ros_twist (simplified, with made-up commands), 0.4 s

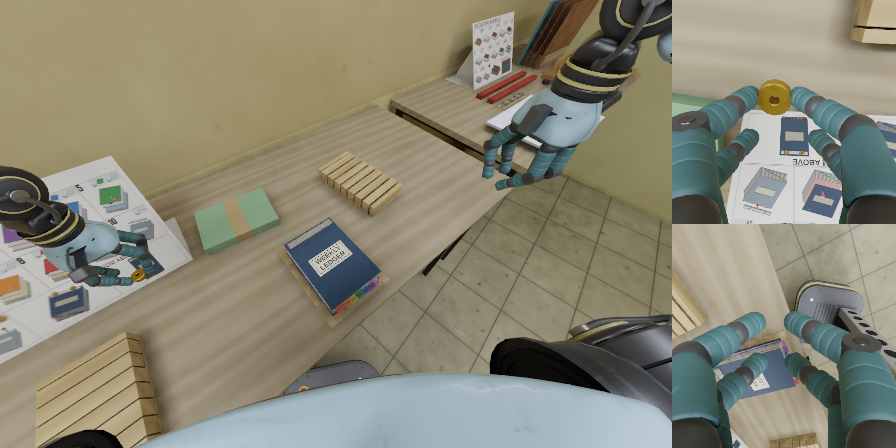R 358 -349 315, 0 0 -100, -99 -17 0, 12, tips 18 -21 131, 19 8 131, -19 8 131, -19 -21 131. L 387 357 158, 0 -2 -100, -50 87 -2, 20, tips 18 11 133, 19 -25 134, -19 -28 131, -19 28 131. Base. Camera 125 -13 572, 58 -10 -80, -18 -98 0

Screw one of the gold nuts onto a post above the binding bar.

right_twist: {linear: {x: 0.000, y: -0.001, z: 0.000}, angular: {x: 0.00, y: 0.00, z: 0.00}}
right_gripper: {position: 0.013}
right_thumb: {thumb_x: 0.000, thumb_y: 0.000, thumb_z: 0.000}
right_index: {index_x: 0.000, index_y: 0.000, index_z: 0.000}
right_middle: {middle_x: 0.000, middle_y: 0.000, middle_z: 0.000}
right_ring: {ring_x: 0.000, ring_y: 0.000, ring_z: 0.000}
left_twist: {linear: {x: 0.016, y: -0.043, z: 0.005}, angular: {x: 0.00, y: 0.00, z: 0.00}}
left_gripper: {position: 0.005}
left_thumb: {thumb_x: 0.000, thumb_y: 0.000, thumb_z: 0.000}
left_index: {index_x: 0.000, index_y: 0.000, index_z: 0.000}
left_middle: {middle_x: 0.000, middle_y: 0.000, middle_z: 0.000}
left_ring: {ring_x: 0.000, ring_y: 0.000, ring_z: 0.000}
cmd_vel: {linear: {x: 0.000, y: 0.000}, angular: {z: 0.000}}
